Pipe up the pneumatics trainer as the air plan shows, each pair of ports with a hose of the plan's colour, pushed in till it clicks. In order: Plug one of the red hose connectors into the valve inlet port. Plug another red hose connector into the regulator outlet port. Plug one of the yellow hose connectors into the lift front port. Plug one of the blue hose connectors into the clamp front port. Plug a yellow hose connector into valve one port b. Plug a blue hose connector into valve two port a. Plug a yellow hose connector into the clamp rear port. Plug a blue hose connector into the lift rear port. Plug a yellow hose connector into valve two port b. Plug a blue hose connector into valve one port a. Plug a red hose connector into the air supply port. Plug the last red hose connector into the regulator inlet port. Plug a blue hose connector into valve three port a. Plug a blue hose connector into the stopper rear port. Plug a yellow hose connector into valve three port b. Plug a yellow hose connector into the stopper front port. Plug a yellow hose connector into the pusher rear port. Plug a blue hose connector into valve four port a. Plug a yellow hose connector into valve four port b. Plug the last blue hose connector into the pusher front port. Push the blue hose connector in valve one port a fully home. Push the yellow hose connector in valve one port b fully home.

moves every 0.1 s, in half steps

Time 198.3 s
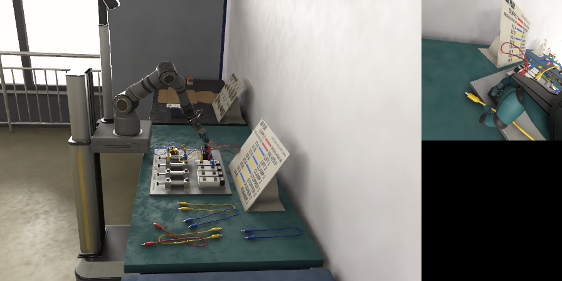C523 R504695708527595515549500413013t514521591i515558591m506536562e453593675

hold
hold
hold
R503492497500492500500
R504484494500484500500
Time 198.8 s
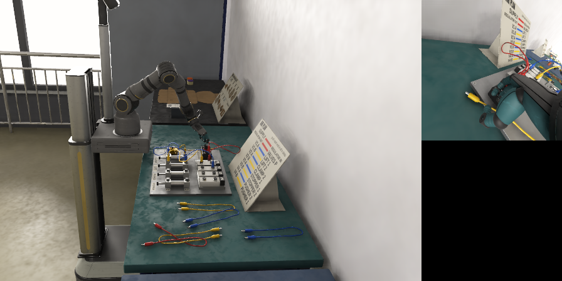C523 R504695708527595516551500414013t514521591i515558591m506536562e453594674

R507466491500472500500
R508454488500466500500
R507458486500464500500
R507474486500468500500
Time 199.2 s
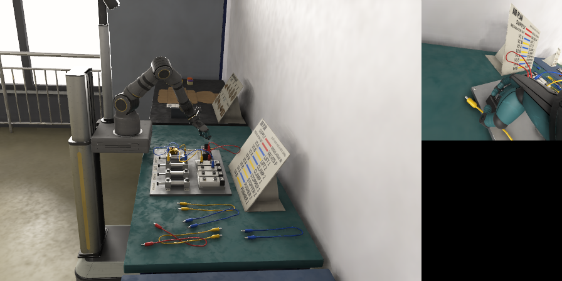C523 R505689706524595520565500424013t514521591i515558591m506536562e448588672

R504498490500472500500
R503516492500480500500
R502520495500486500500
hold
